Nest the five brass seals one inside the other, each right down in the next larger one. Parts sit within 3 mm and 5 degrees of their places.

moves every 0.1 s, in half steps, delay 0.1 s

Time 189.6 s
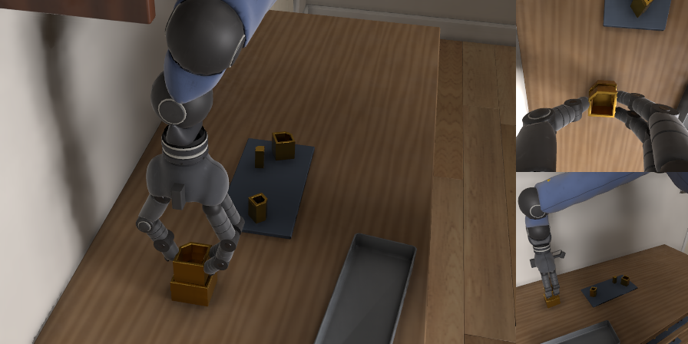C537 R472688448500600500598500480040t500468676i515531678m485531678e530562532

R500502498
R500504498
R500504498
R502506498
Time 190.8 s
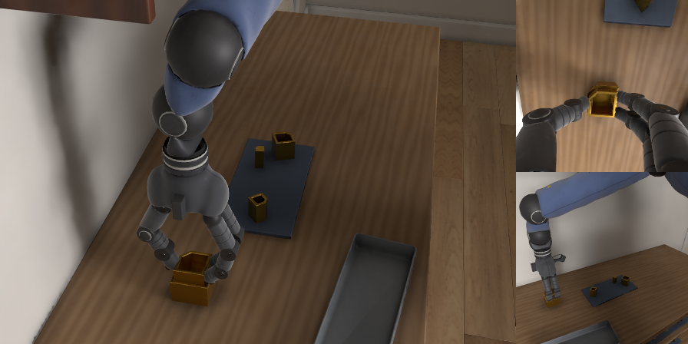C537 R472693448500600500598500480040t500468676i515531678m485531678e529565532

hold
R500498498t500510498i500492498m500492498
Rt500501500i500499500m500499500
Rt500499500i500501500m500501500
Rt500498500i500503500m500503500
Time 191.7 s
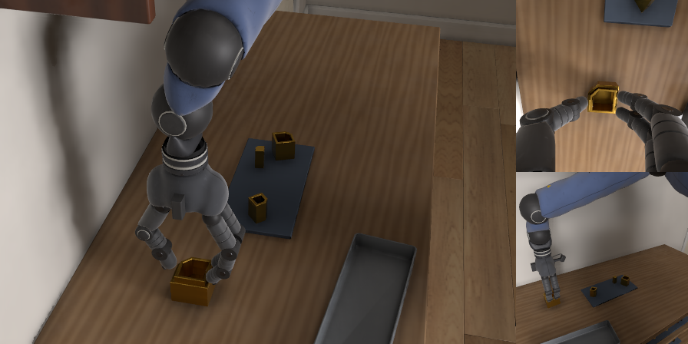C537 R472693448500600500598500480051t500463677i515537678m485536678e529565532

hold
hold
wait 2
R504482501
R505466505
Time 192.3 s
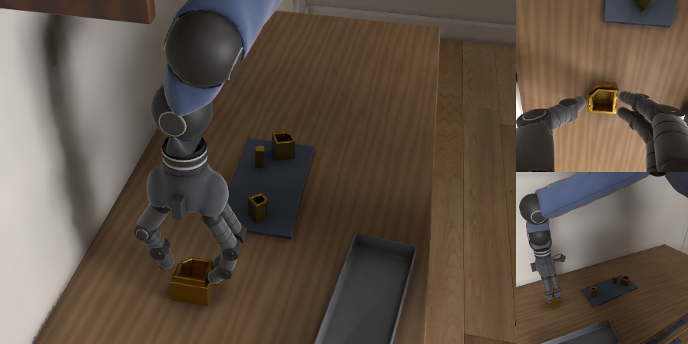C537 R472692448500600500598500480056t500460677i515538678m485538678e529565532

R510456514
R513458521500502500500e516476521
R517460531500510500500
R521464542500518498500
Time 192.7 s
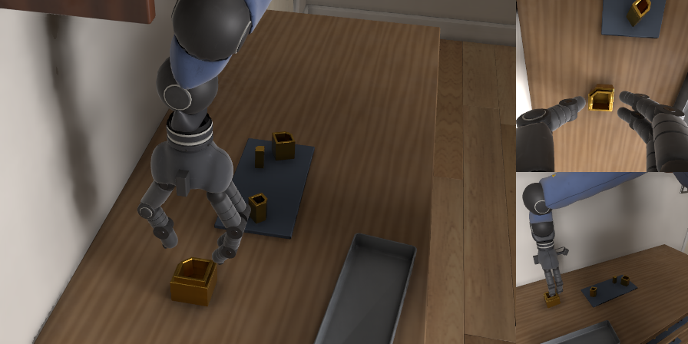C537 R474684452500600500598500478056t500460677i515538678m485538678e532560535

R525470553500524498500
R528474560500528500500
R529478566500530500500e533498565
R532482571500532498500
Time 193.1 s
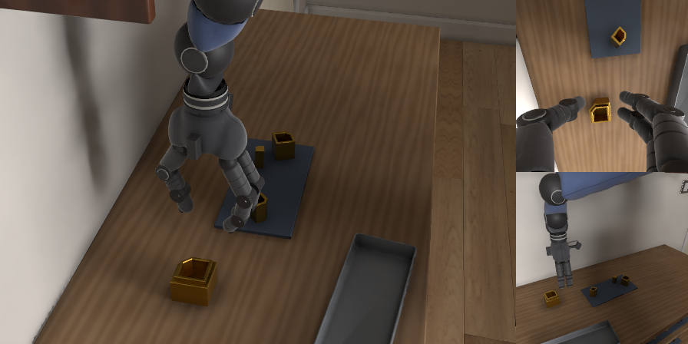C537 R479678464500600500592500461056t500460677i515538678m485538678e538557547

R533486573500534498500
R535488576500534500500
R536492580502534500500e542506571
R536494580502534498500
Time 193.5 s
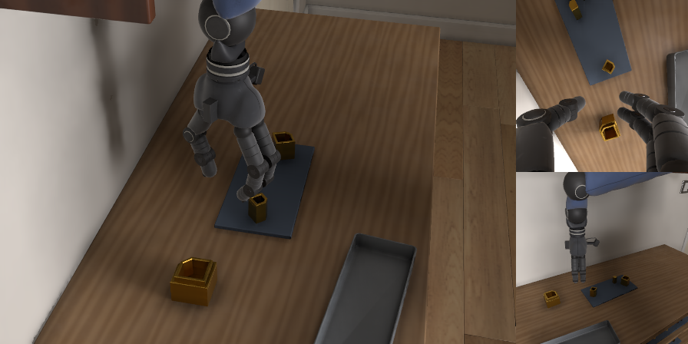C537 R486676481500600499579500439056t500460677i515539678m485538678e547558563

R537496578500536498500
R535496577500536498500e549514568
R535498577500534498500
R535500576502534500500
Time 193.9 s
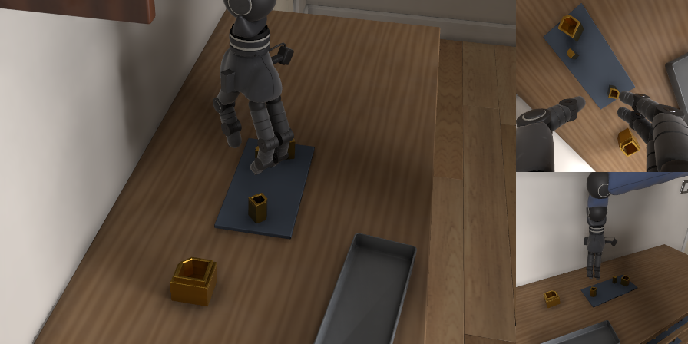C537 R493676498500600499560499420056t500460677i515538678m485538678e558560579

R535504576502534500500e550518560
R533504575502532498500
R530506569500530498500
R529508564500528500500
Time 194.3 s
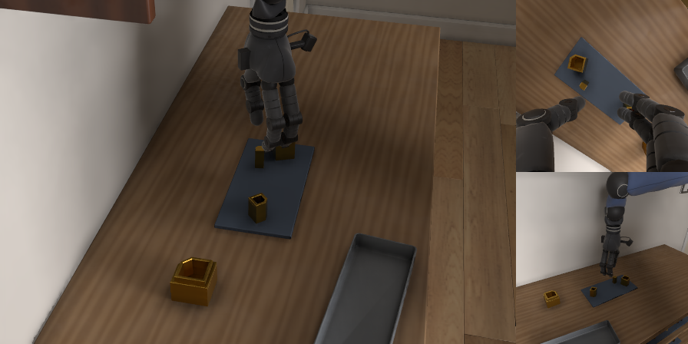C537 R500677515500600499539499408056t500460677i515538678m485538678e569563592

R526510560502526500500e543520542
R524510555502524500500
R522514545502516498500
R519518538500508498500
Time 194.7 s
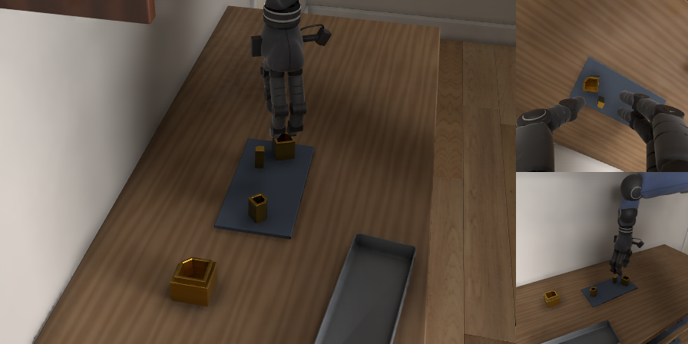C537 R506680528500600499521500402056t500460677i515538678m485538678e579567602

R513524529500504500500
R511526520
R507514507
hold
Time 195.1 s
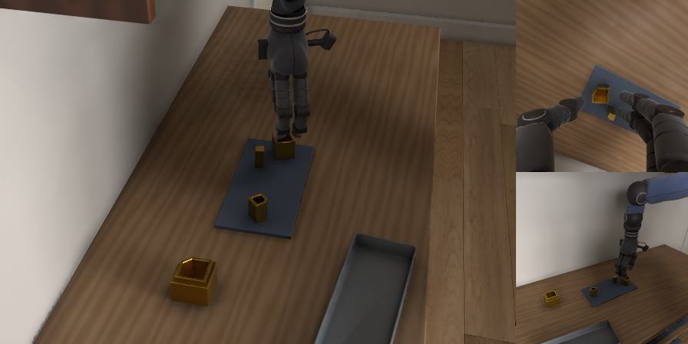C537 R508685534500600499519499402056t500460677i515538678m485538678e583572607

hold
hold
hold
R500506500e496500499
R500514500
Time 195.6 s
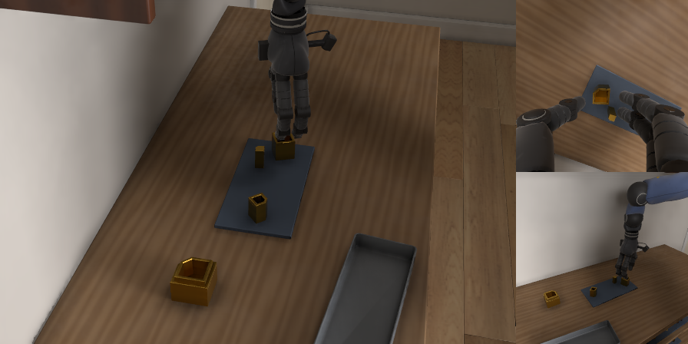C537 R508685534500600499519499402056t500460677i515538678m485538678e583572607

R500520498
R502524498502498500500
R502526500
R502524500
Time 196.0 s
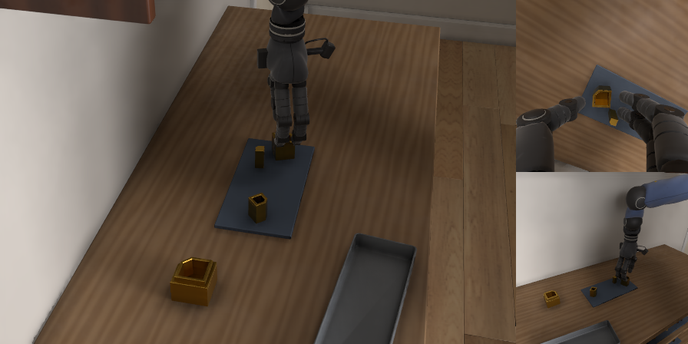C537 R508690534500600500519500402056t500460677i515539678m485538678e582573606

R502522498
R502516498
R500506498
R500500498
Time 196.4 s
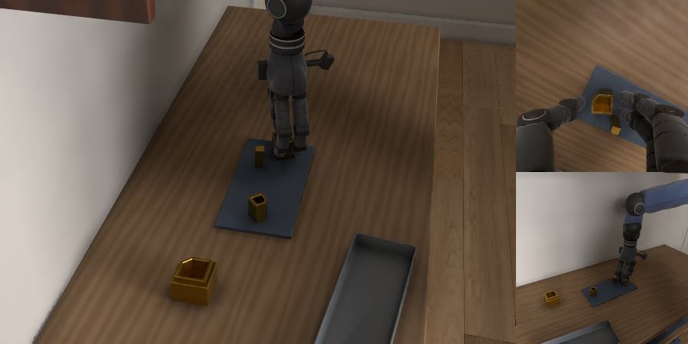C537 R508695534500600500520500402056t500460677i515538678m485538678e580576607

hold
hold
R502496498t500504500i500496500m500496500
Rt500505500i500495500m500495500
Rt500505500i500495500m500495500
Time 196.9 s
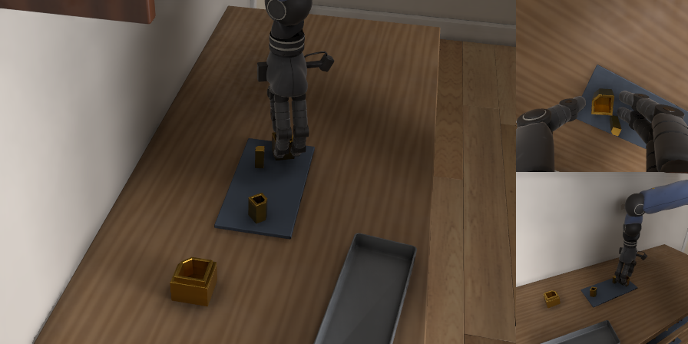C537 R508696534500600500520500402053t500462677i515537678m485537678e580576607

Rt500505500i500495500m500495500
Rt500505500i500495500m500495500
Rt500505500i500495500m500495500
Rt500505500i500495500m500495500
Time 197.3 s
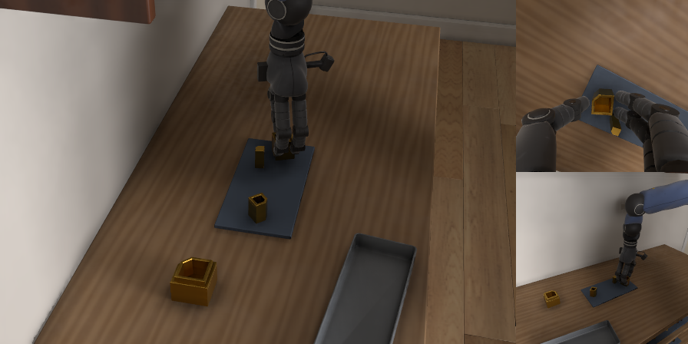C537 R508696534500600500520500402041t500468677i515531678m485531678e580576607

Rt500505500i500495500m500495500
Rt500505500i500495500m500495500
Rt500501500i500499500m500499500
Rt500507498i500495499m500495499
Rt500513495i500490497m500490497
Rt500518493i500486495m500486495
hold
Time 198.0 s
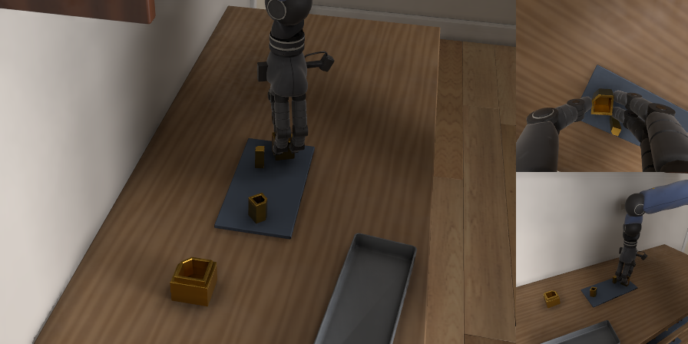C537 R508696534500600500520500402031t500473676i515527678m485527678e580576607

Rt500517494i500485496m500486496
Ri500486496m500486496
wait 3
R502482498
R500466498
R501454494e505478495
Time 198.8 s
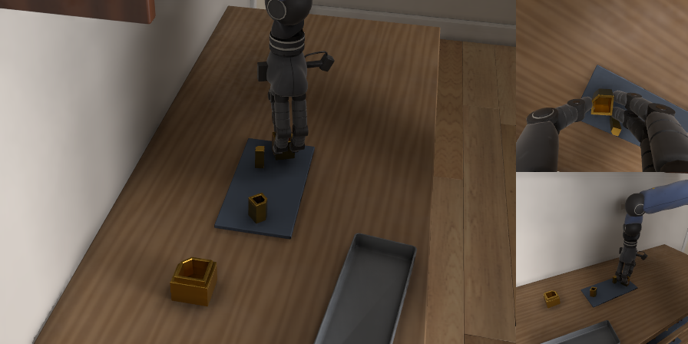C537 R508695534500600500520500402031t500474676i515527678m485526678e581576607

R499448492
R498446487502498498500
R495444483502496498500
R491444472500488500500
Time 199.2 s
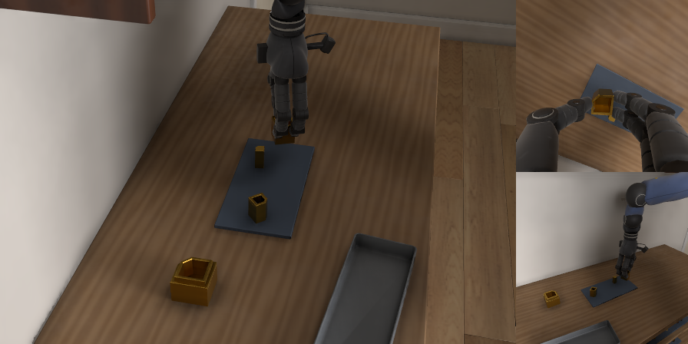C537 R508685533500600501520501402031t500474676i515527678m485526678e582571606

R486446463500478500500e487452469
R483456450500474500500e478436451
R479462439500472500500
R475470435500472500500
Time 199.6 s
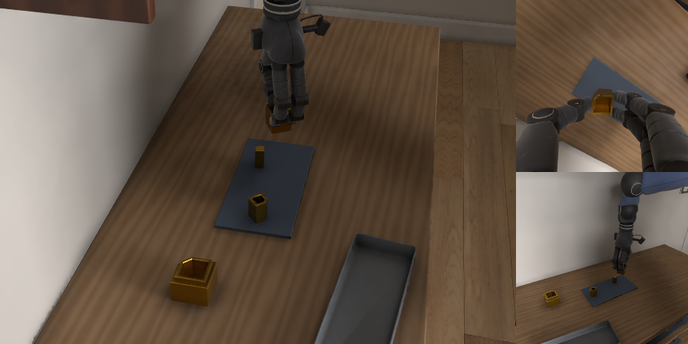C537 R504675526500600501533501406031t500474676i515527678m485526678e579560599

R472480430500470500500e454478449
R471486424500468500500
R472490422500468500500
R470492421500468500500e447488444
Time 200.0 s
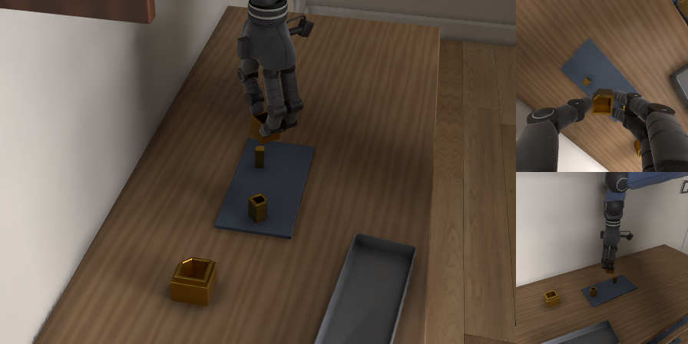C537 R498671511500600501554501416030t500474676i515527678m485526678e569554587

R468496419500468500500
R468496417498468502500e450490438
R472500420498468502500
R470500421500468502500
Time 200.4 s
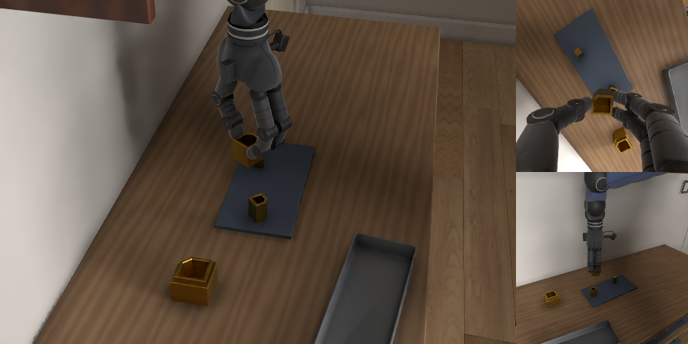C537 R491671494500600501572500431030t500474676i515527678m485526678e558551573

R470504421500468500500
R470506421500468500500e457500433
R471506426500470502500e459514444
R473506428498472502500
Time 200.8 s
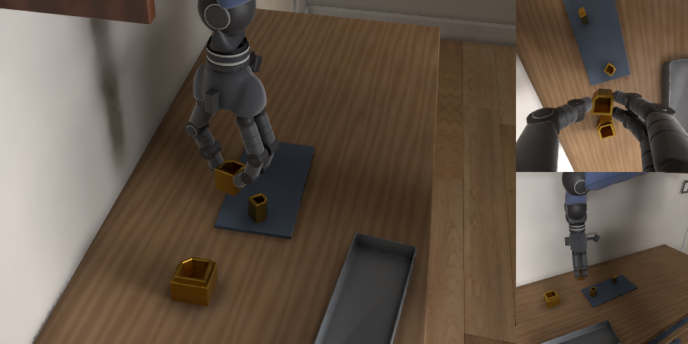C537 R485672477500600501587500450030t500474676i515527678m485526678e548550558

R474506432498472500500
R502496500500500500500
hold
hold
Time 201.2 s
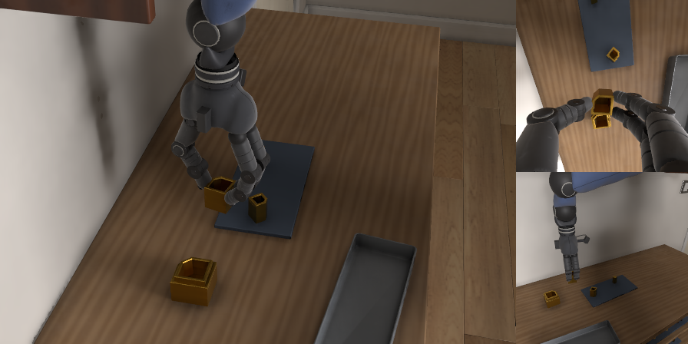C537 R482673470500600501591501459030t500474676i515527678m485526678e544552553

hold
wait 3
Re502506502
Re504508503
R502494500e506512503
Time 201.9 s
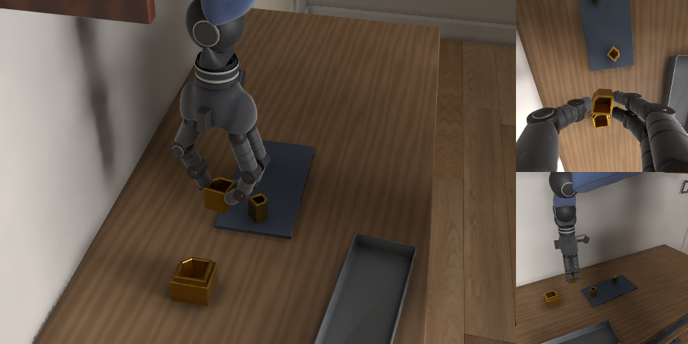C537 R482673470500600501591500459030t500474676i515527678m485526678e544552553

Re506514501
Re508514501
Re508516499
Re509520498
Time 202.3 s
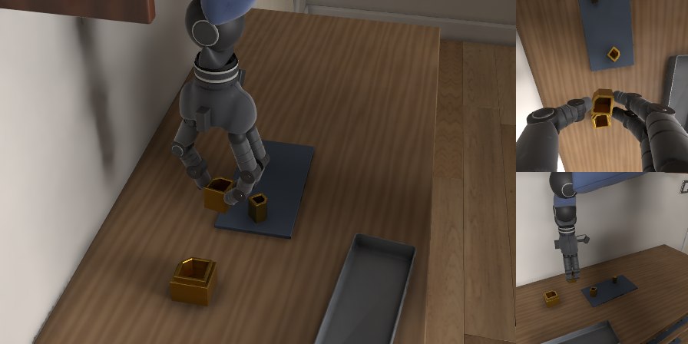C537 R482673470500600501591500459030t500474676i515526678m485526678e546554553

Re509522498
Re509522498
Re509520498
Re509522496
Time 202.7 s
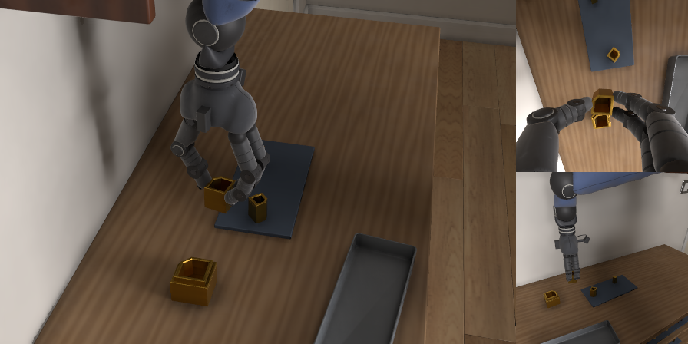C537 R482673470500600501591500459030t500474676i515526678m485526678e548558553

Re509524496
Re509524496
Re509522496
Re509524494
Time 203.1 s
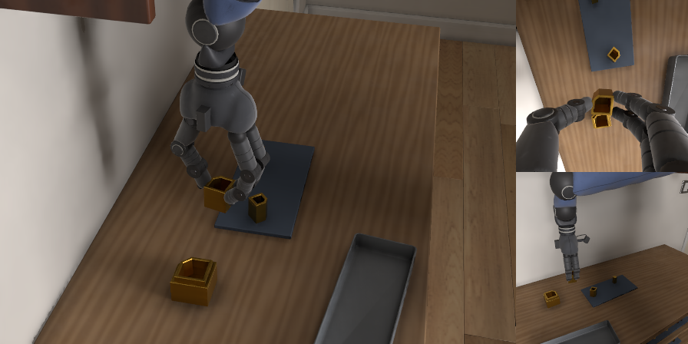C537 R482673470500600501591501459030t500474676i515526678m485526678e551562552

Re509524494
Re509524494
Re509524494
Re510524492
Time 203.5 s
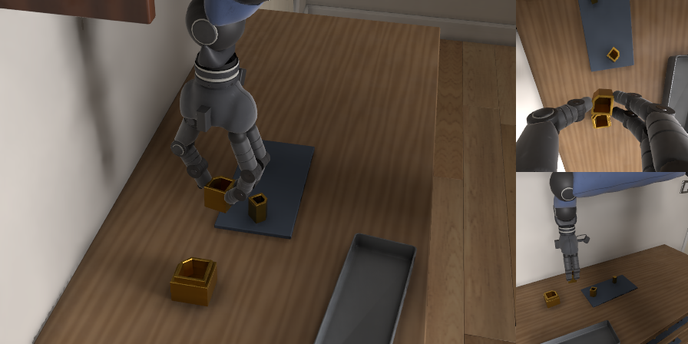C537 R482673470500600501591500459030t500474676i515526678m485526678e553566551

Re509522494
R502498498e505518495
Re503514494
hold
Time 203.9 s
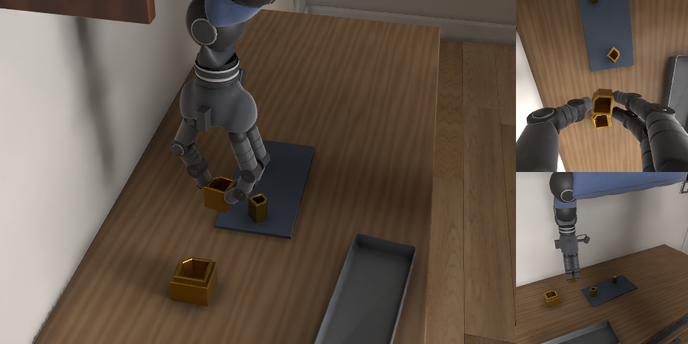C537 R482673471500600501591500459030t500474676i515526678m485526678e556570550

Re498510498
hold
hold
hold
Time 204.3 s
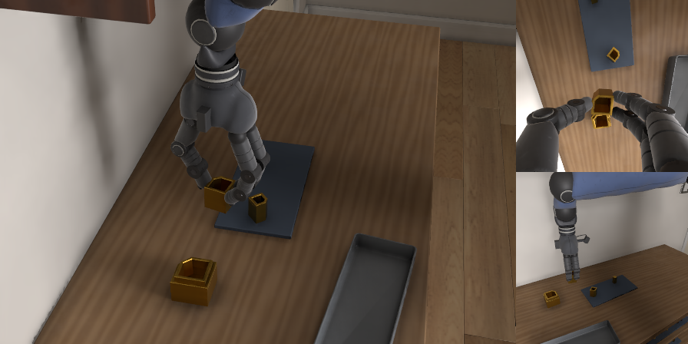C537 R482673470500600501591500459030t500474676i515526678m485526678e556571550

hold
hold
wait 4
R499504492500498500500e498500491
R497512485500496500500e497496483
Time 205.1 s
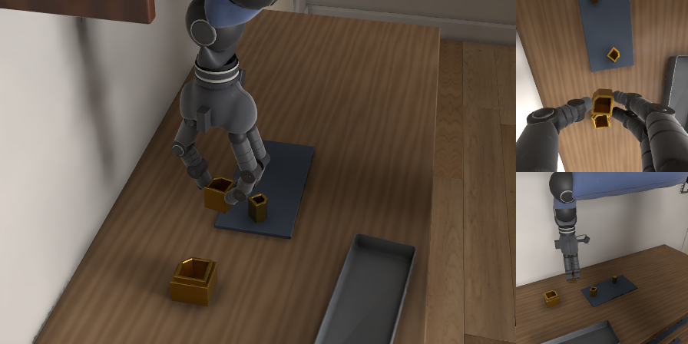C537 R482673470500600501591500459030t500474676i515526678m485526678e556571549

R496518479500494500500e496490475
R494520477500492500500
R491520472500490500500
R488520465500490502500
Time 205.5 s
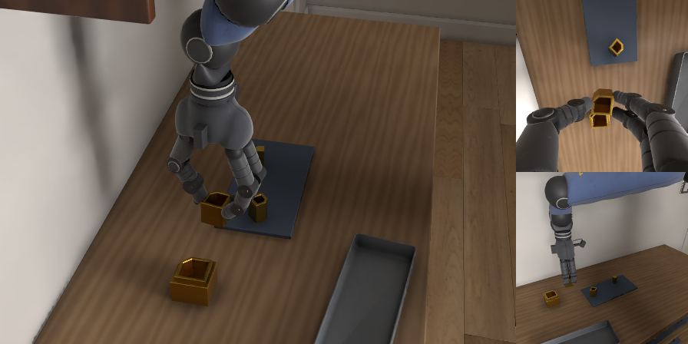C537 R480678466500600501593500463030t500474676i515526678m485526678e556569545

R487518461500488502500
R485512459500488500500e478508465
R485508459500490500500
R485508459500490502500
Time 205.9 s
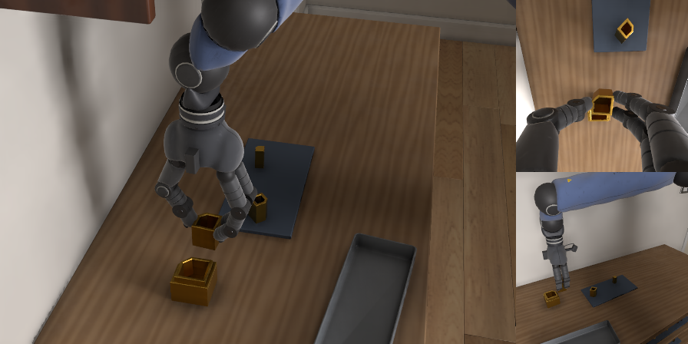C537 R477682458500600501596500471030t500474676i515526678m485526678e551571538

R487506461498490502500
R488502467498492500500
R491500472500492500500
R492498476500494502500
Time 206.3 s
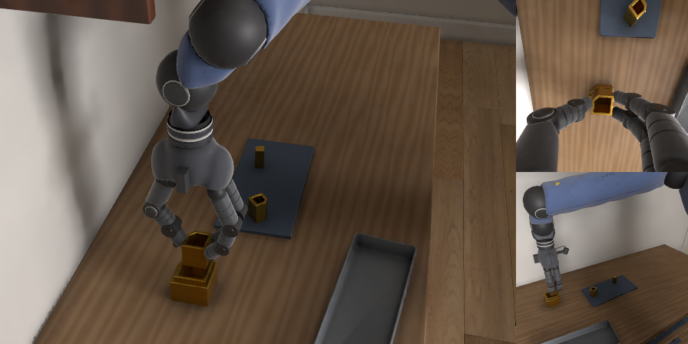C537 R474684451500600500598500478030t500474676i515526678m485526678e547573531

R497498485
hold
hold
hold
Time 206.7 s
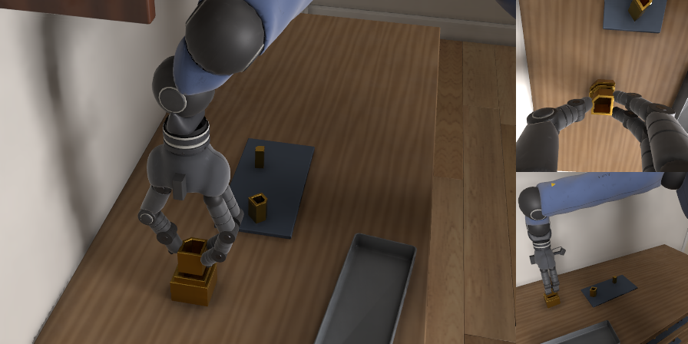C537 R473684448500600500598500480030t500474676i515526678m485526678e546573529

hold
R500498498500500498500
R500502500
R500504500
R502504498
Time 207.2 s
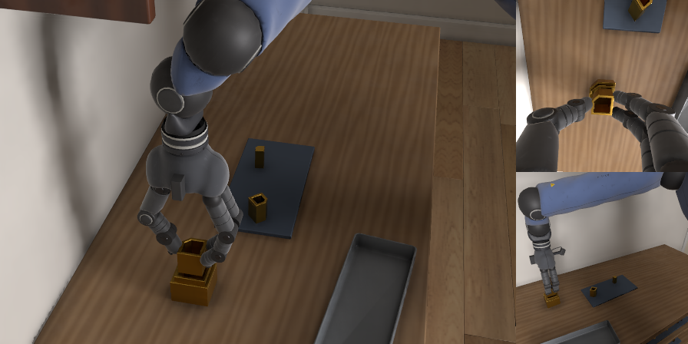C537 R472685448501600500598499480030t500474676i515526678m485526678e546574528

R503502496e496502497
R502502498
R502502498
R502504498
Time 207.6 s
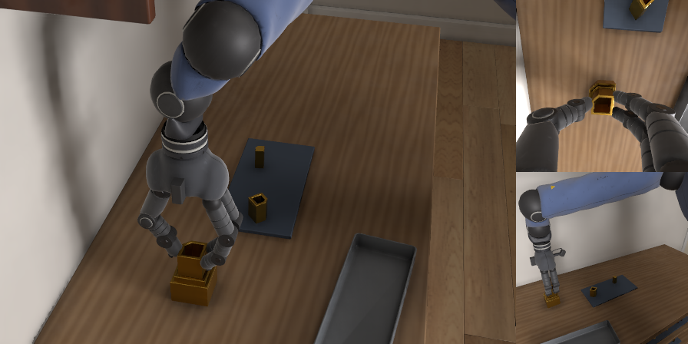C537 R473686449501600500598499480030t500474676i515526678m485526678e545574528

R502504498
R502506498
R502506498
R500506498
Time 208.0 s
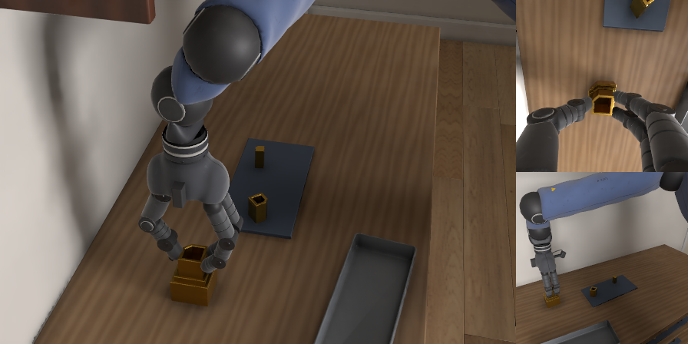C537 R473688449501600500598499480030t500474676i515526678m485526678e545575529

R500504498
R502504498
R502502498
R502502498
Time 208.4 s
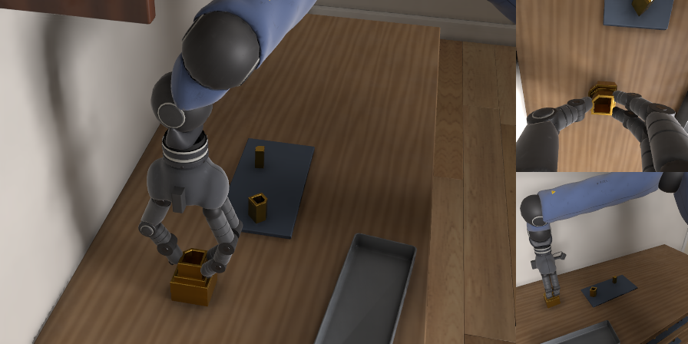C537 R473690449501600500598499480030t500474676i515526678m485526678e544576529

hold
hold
hold
hold
Rt500512497i500489497m500489497
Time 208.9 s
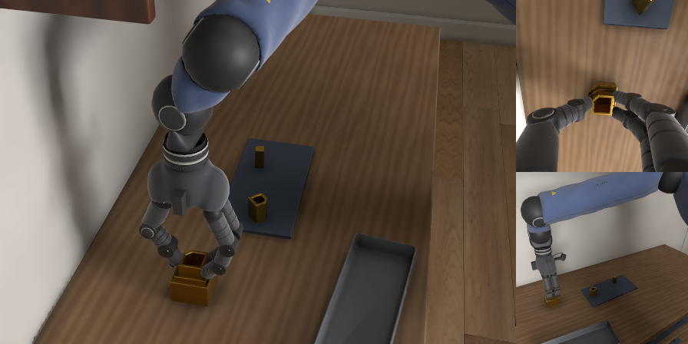C537 R473691449501600500598499480030t500474676i515526678m485526678e544576529

Rt500504499i500496499m500496499
Rt500499500i500501500m500501500
Rt500498500i500502500m500502500
Rt500497500i500504500m500504500
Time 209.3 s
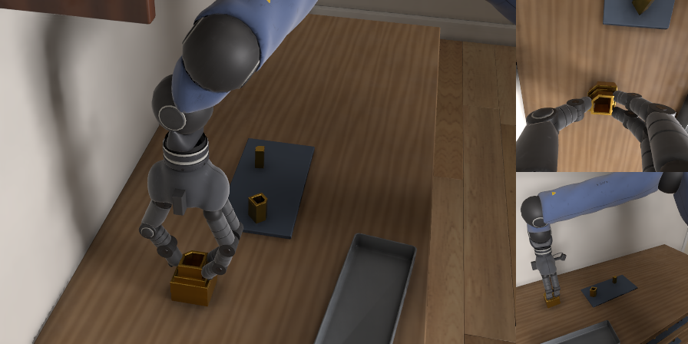C537 R473691449501600500598499480034t500472677i515527678m485527678e544576529

Rt500496500i500504500m500504500
Rt500491500i500509500m500509500
Ri500507500m500507500
hold
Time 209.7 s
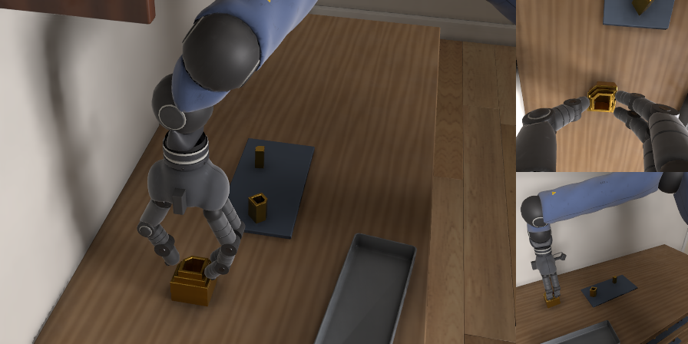C537 R473691449500600500598499480046t500465677i515534678m485533678e544576529

hold
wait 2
R502490498
R502480498
R506474503
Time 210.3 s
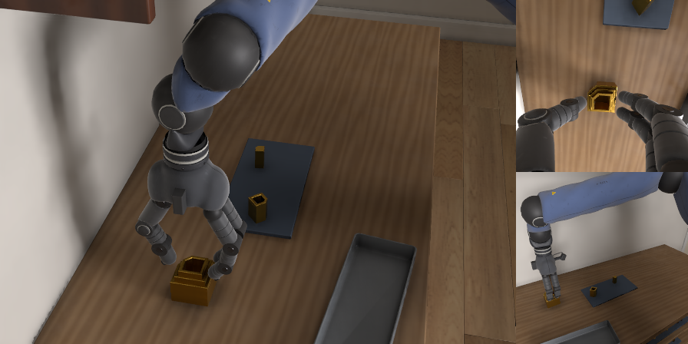C537 R473690449501600500598499480052t500462677i515537678m485537678e544576529

R507472507
R508476510
R508482512
hold
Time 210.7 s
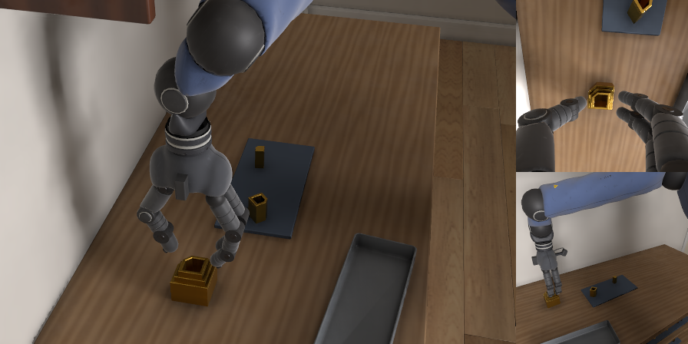C537 R474685450500600500598500480052t500462677i515537678m485537678e546573530

hold
hold
R502496498
hold
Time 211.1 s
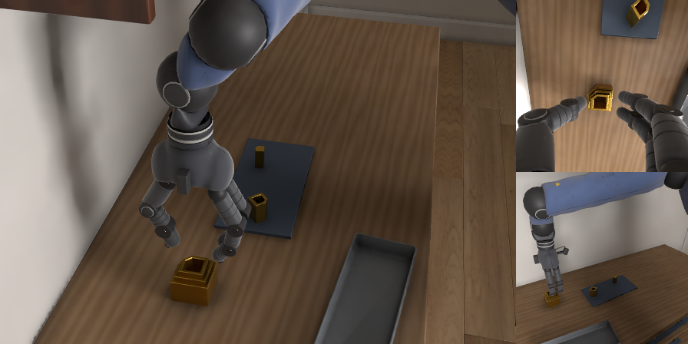C537 R474685451500600500598499480052t500462677i515537678m485537678e547573531

hold
hold
R502496498
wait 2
R502498498
hold
Rt500497501i500503501m500503501
Rt500484504i500516503m500516503
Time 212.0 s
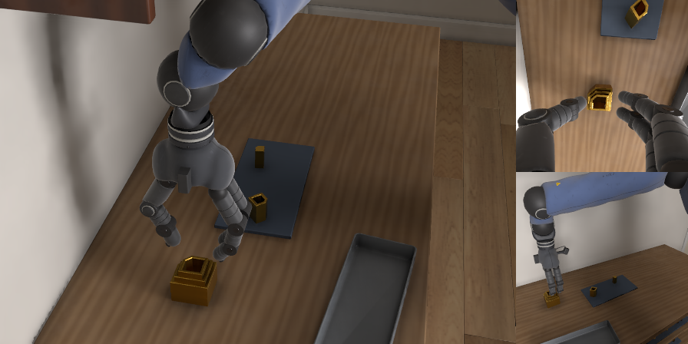C537 R474684451501600500598499480052t500462677i515537678m485537678e547573532

Rt500469505i500532504m500532504
Rt500456501i500546500m500546500
Rt500463497i500535498m500535498
Ri500525495m500525495
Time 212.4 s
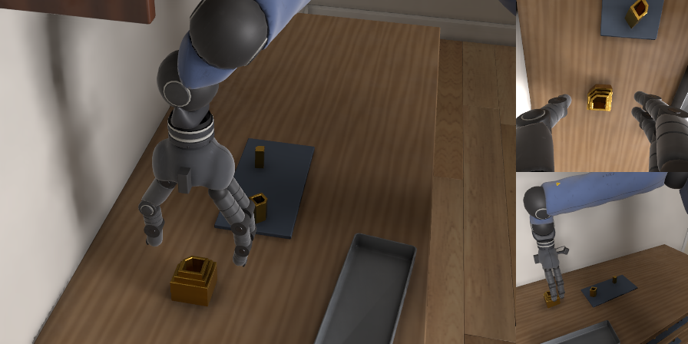C537 R474684451501600500598499480126t500426681i515574682m485574682e547573532

Rt500487496i500511497m500511497
hold
hold
R510496510500506500500t500508500i500491500m500491500e504500511
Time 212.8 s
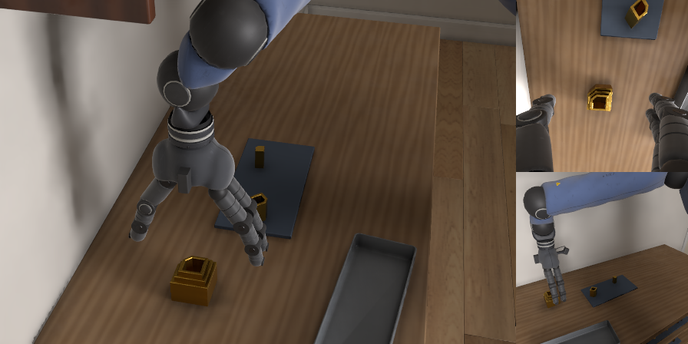C537 R474684451501600500598499480152t500408677i515591678m485591678e547573532

R518494522500514500500t500513500i500488500m500488500
R524492533500520500500i500489500m500489500
R526494537500524500500t500509499i500490499m500490499
R531494544500528500500t500507500i500490500m500489500
